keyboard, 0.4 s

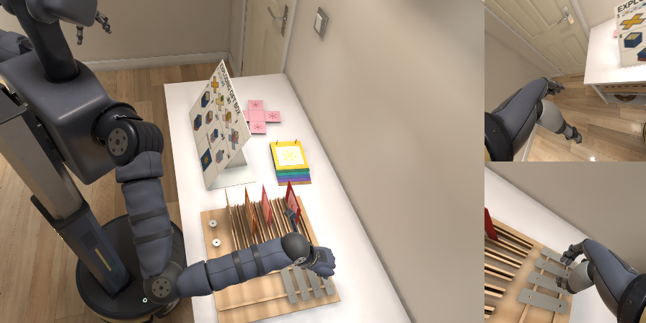R 262 912 354, -4 100 3, 99 4 13, 31, tips 15 24 124, 23 70 125, 6 70 126, -10 40 66, -21 39 59. L -501 660 1096, 0 100 0, -66 0 -75, 96, tips 15 12 123, 21 -106 124, 4 -106 125, -13 -107 122, -28 -104 102. Base. Camera 1002, 5 78 63, 100 -6 0

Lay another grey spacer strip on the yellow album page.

R> a48 f30 s19 k2 q5 l2 x1
